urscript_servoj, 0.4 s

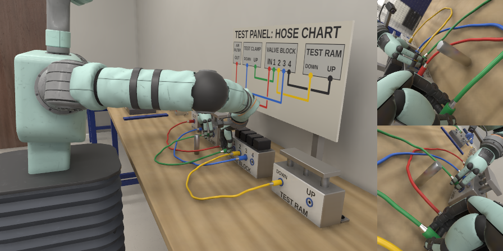R joints 85 50 -86 83 135 -53 -39, 535 -85 49, 4 0 -100, 5 100 1, 8, tips 14 28 105, 21 49 106, 7 49 105. L joints 59 42 -44 89 106 -79 -24, 532 86 47, 18 0 -98, -2 100 0, 7, tips 13 -26 105, 21 -44 105, 5 -46 105. Torso joints 258. Base. Camera 90 -967 411, 32 91 -27, 94 -33 0
servoj([1.4915, 0.8792, -1.4952, 1.4498, 2.3499, -0.9220, -0.6804]) # right
rq_move(229) # right
set_thumb([0.014, 0.028, 0.105]) # right
set_index([0.021, 0.049, 0.106]) # right
set_middle([0.007, 0.049, 0.105]) # right
servoj([1.0266, 0.7275, -0.7649, 1.5581, 1.8442, -1.3760, -0.4190]) # left
rq_move(234) # left
set_thumb([0.013, -0.026, 0.105]) # left
set_index([0.021, -0.044, 0.105]) # left
set_middle([0.005, -0.046, 0.105]) # left
set_torso([0.258])
set_base([0.000, 0.000, 0.0000])

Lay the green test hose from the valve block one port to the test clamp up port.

servoj([1.4937, 0.8447, -1.4782, 1.3611, 2.4371, -1.0164, -0.6825]) # right
rq_move(255) # right
set_thumb([0.015, 0.049, 0.097]) # right
set_index([0.018, 0.039, 0.102]) # right
set_middle([0.005, 0.037, 0.099]) # right
servoj([1.0610, 0.7124, -0.7721, 1.4871, 1.9213, -1.4224, -0.4229]) # left
rq_move(254) # left
set_thumb([0.015, -0.048, 0.096]) # left
set_index([0.018, -0.034, 0.101]) # left
set_middle([0.004, -0.035, 0.099]) # left
